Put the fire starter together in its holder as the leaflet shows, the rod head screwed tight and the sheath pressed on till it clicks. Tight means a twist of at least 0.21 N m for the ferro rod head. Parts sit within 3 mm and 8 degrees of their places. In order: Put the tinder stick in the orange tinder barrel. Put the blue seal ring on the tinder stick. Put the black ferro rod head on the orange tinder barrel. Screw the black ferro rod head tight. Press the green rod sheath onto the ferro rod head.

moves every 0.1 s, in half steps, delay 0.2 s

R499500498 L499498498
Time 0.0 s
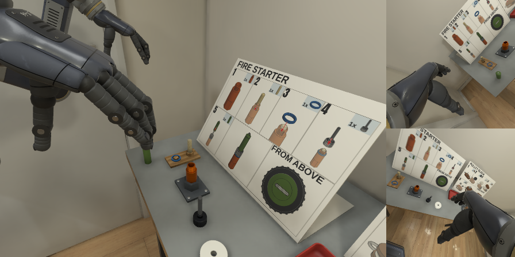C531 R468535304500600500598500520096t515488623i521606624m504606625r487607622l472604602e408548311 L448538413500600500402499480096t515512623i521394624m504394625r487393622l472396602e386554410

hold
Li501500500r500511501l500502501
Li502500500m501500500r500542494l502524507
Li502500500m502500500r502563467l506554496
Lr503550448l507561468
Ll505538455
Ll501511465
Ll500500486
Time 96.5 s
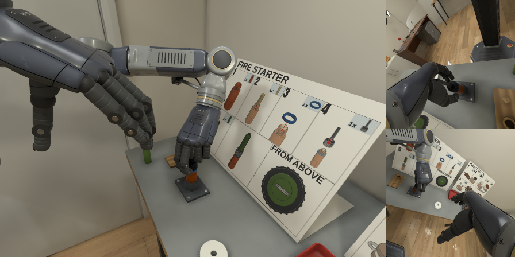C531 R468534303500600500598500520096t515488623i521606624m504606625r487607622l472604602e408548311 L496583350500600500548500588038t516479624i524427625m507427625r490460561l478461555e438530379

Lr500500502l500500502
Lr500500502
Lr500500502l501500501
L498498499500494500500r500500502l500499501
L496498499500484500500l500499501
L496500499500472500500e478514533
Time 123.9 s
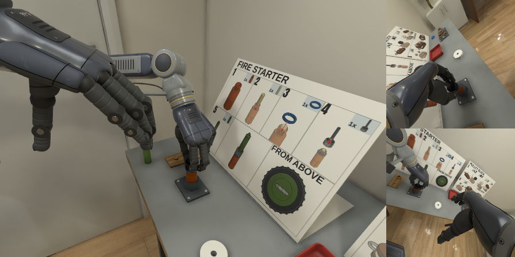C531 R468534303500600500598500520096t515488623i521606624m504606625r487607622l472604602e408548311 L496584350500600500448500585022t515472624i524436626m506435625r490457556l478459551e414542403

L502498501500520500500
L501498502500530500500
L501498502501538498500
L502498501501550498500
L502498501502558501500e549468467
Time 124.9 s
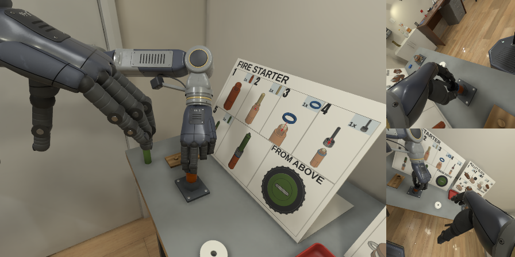C531 R468534303500600500598500520096t515488623i521606624m504606625r487607622l472604602e408548311 L496584350500600500517500598022t515472624i524435626m506435625r490457556l478459551e432533389

L500498500502524501500
L500498500502514501500
hold
hold
Lt500478492i498515495m500511495
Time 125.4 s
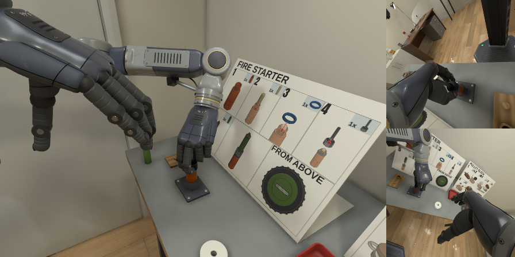C531 R468534303500600500598500520096t515488623i521606624m504606625r487607622l472604602e408548311 L496584350500600500540500592022t515472624i524435626m506434625r490457556l478459551e436530383

Lt500492498i499505499m500504499
Lt500501500i500499500m500499500
Lt500502500i499498500m500498500
Lt500503500i499498500m500498500
Lt500504500i499497500m500497500
Lt500506500i500494499m500494499r500500503l500500503
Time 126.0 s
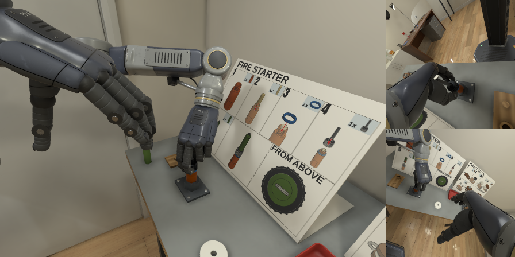C531 R468534303500600500598500520096t515488623i521606624m504606625r487607622l472604602e408548311 L497584350500600500540500592028t515474624i524431626m506431626r490457556l478459551e436530383

Lm500494499r500501504l500501503
Li500497499m500498500r500502507l501502506
Lt500501500i500501500l500501504
Li500501500m500502500r500500503l500500503
Lr500500502l500500502
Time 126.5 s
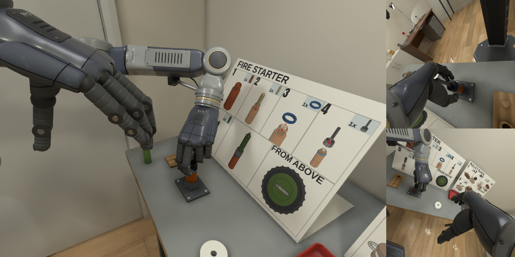C531 R468534303500600500598500520096t515488623i521606624m504606625r487607622l472604602e408548311 L497584350500600500540500592039t515480624i524426625m506426625r490459563l478460556e436530383

Lr500500502
hold
Lr500501501l501500501
Lr500501501
L499498498
L499498498500494500500l500501501
L497498497500482500500
L496500499501468498500e477512537
L498500499501456498500
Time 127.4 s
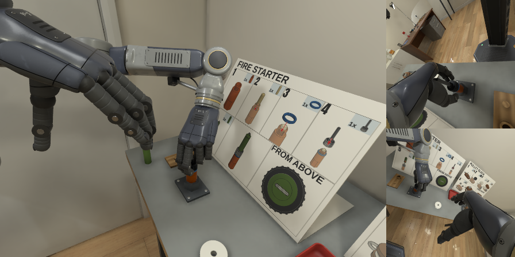C531 R468534303500600500598500520096t515488623i521606624m504606625r487607622l472604602e408548311 L497584350500600500537500593038t515480624i524427625m506427625r490460566l479461560e435531385

L498498499500444500500
L496498499500430500500
L496498499500422500500e437534552
L497498497498420499500
L497498497498418499500
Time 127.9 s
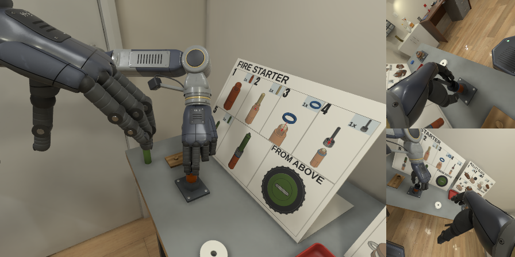C531 R468534303500600500598500520096t515488623i521606624m504606625r487607622l472604602e408548311 L497584350500600501484499599038t515480624i524427625m506427625r490460566l479461560e421539399

L497496497500418500500e456512531
L497498497500420500500
L497498495500420500500
L497498495500418500500
L499498496500418500500
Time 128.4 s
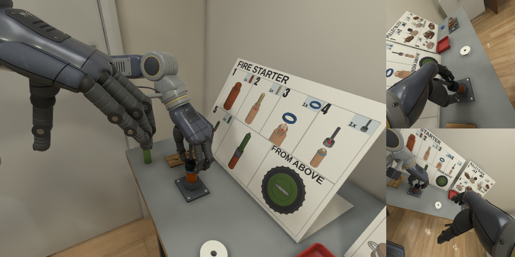C531 R468534303500600500598500520096t515488623i521606624m504606625r487607622l472604602e408548311 L496584350500600501420499560038t515480624i524427625m506427625r490460566l479461560e410543406

L499500496500420500500
L499500498500418500500e530510469
L499498498500418500500
L499498498502418501500
L499500498502424501500e551502448
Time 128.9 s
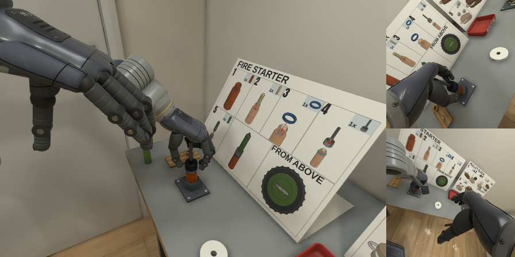C531 R468534303500600500598500520096t515488623i521606624m504606625r487607622l472604602e408548311 L496584350500600499401500487038t515480624i524427625m506427625r490460566l479461560e415546400

L499500498501436502500
L500500500501448502500
L498500499502462501500
L498500499502478501500
hold
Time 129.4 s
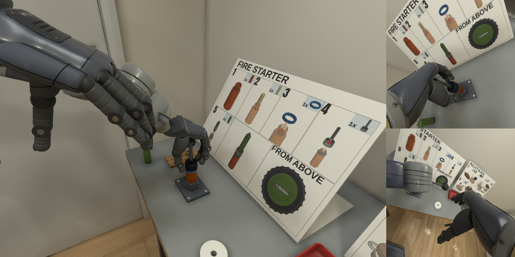C531 R468534303500600500598500520096t515488623i521606624m504606625r487607622l472604602e408548311 L496584350500600499426500432038t515480624i524427625m506427625r490460566l479461560e424547388

L498498499500498500500
hold
hold
Lt500495500i500505500m500505500
hold
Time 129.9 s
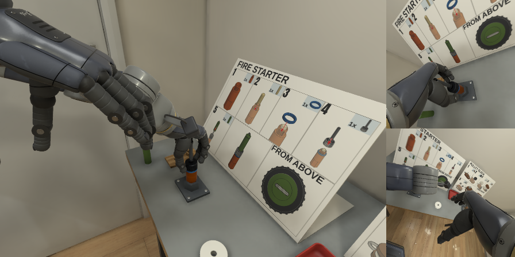C531 R468534303500600500598500520096t515488623i521606624m504606625r487607622l472604602e408548311 L496584350500600500431500427038t515480624i524427625m506427625r490460566l479461560e425547387

Lt500495500i500505500m500505500
Lt500496500i500505500m500505500
Lt500501500i500505500m500505500
L499498498i500505500m500505500
Lt501493498i499503499m500502499l500500499
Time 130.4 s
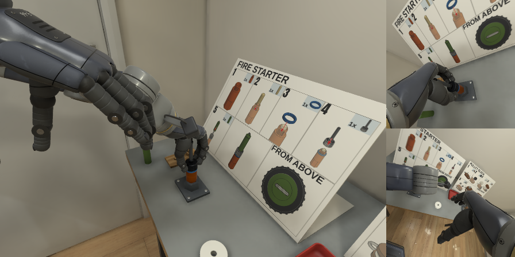C531 R468534303500600500598500520096t515488623i521606624m504606625r487607622l472604602e408548311 L496584350500600500431500428026t515475625i524434626m506434625r490460566l479461560e425547387

Lt502480495i499508497m500507496r500500498l501499498
Lt503470490i498513495m500512494r500500497l501500497
Lt503470489i498515495m499514494r500500497l501500497
Lt503470489r500500497l501500497
Lm499515494r500500497
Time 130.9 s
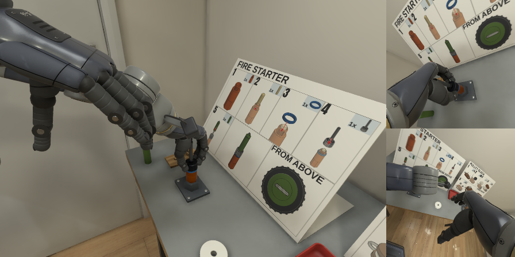C531 R468534303500600500598500520096t515488623i521606624m504606625r487607622l472604602e408548311 L496584350500600500431500428022t515473624i524435625m506435625r490460563l479461557e425547387

Li497515495r500500497l500500498
Lr500500497l500500498
hold
L498498499500504500500m500514494r500499498l500499498
L498498499500512500500
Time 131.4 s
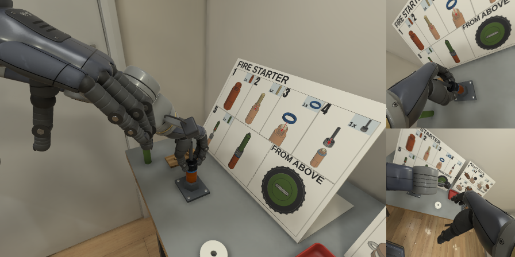C531 R468534303500600500598500520096t515488623i521606624m504606625r487607622l472604602e408548311 L496584350500600500431500428022t515473624i523436625m505436625r490461559l479461554e425547387

L498498499500522500500
L499498498500530500500r500499498l500499499e484494525
L499498498500540500500
L499500498500550500500
L499500498500552500500t500471489r499498499l500499499
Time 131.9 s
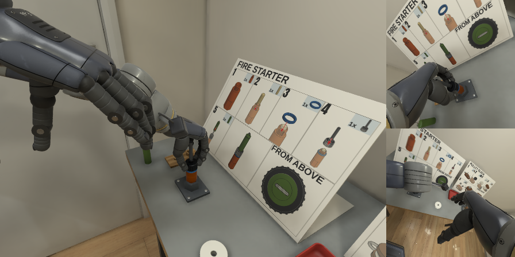C531 R468534303500600500598500520096t515488623i521606624m504606625r487607622l472604602e408548311 L496584350500600500416499446022t517473624i523435625m505437625r491459557l479459552e421547393

L499498498500546500500e474494532
L499500498500536500500
L499500498500526500500t497471489m501512495
L497498497500516500500
Lt494471489m501511495
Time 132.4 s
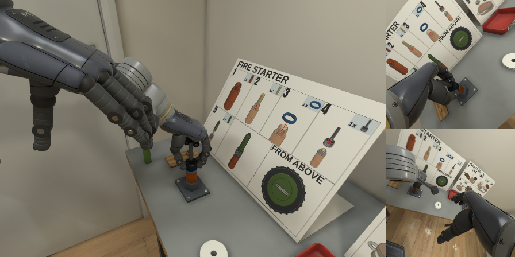C531 R468534304500600500598500520096t515488623i521606624m504606625r487607622l472604602e408548311 L496584350499600500402499481021t520473624i523435625m505438624r490457556l478458551e415546400

hold
hold
L499500496500506500500
L499500496500512500500t493471489
L499500498498518499500
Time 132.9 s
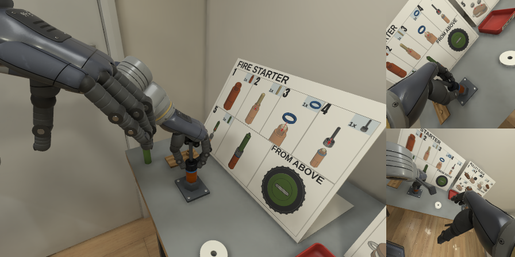C531 R468534303500600500598500520096t515488623i521606624m504606625r487607622l472604602e408548311 L496584350499600500401499485022t519472624i523435625m505437625r490457556l478458551e414546400

L499500498498522499500t492471489
L499500498500520500500
L499500498500514500500
L499500496500508500500t490471489
hold
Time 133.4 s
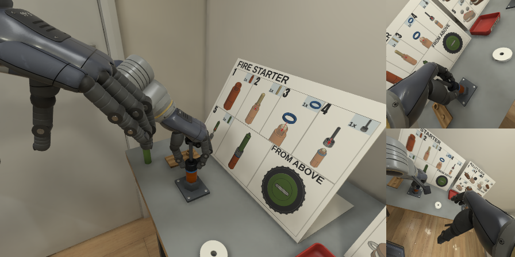C531 R468534304500600500598500520096t515488623i521606624m504606625r487607622l472604602e408548311 L496584350500600500400500500022t519472624i523435625m505437625r490457556l478458551e412546402

hold
L499500498500506500500
L497498497500512500500t490470488i499516495
L497500497500516500500e497490510
L497500497500518500500
